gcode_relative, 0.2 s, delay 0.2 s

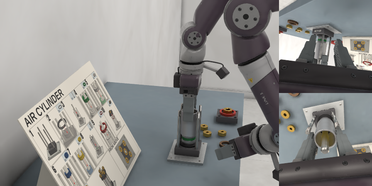R 483 -8 125, -1 0 -100, -15 99 0, 46. L 350 90 80, 66 -48 -58, 59 81 0, 42. Base. Camera 173 1162 633, 34 -87 -35, -93 -37 1

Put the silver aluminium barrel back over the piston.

T1 G91 G1 X-0.4 Y-0.1 Z-9.4 A0.0 B0.0 C0.0 S35.8
